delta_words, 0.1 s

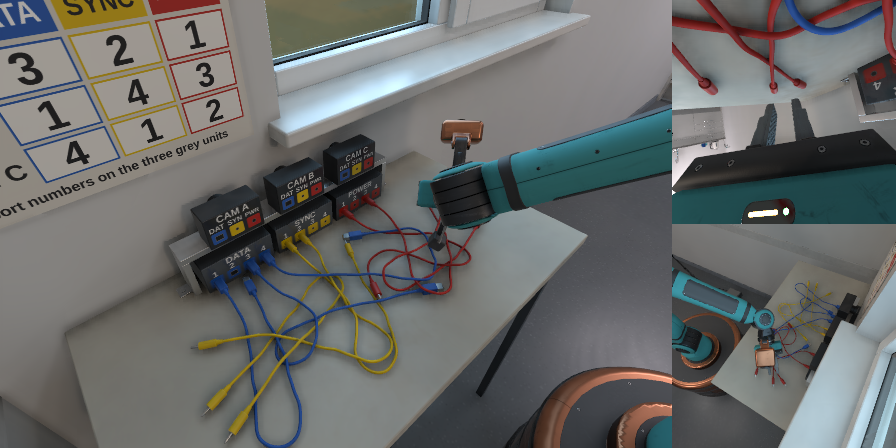R 207 454 594, 13 60 79, -99 -1 16, 22. Camera 506, -2 66 75, 100 3 0

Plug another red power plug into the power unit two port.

R right 13 down 7 away 15 cw 6 tipright 1
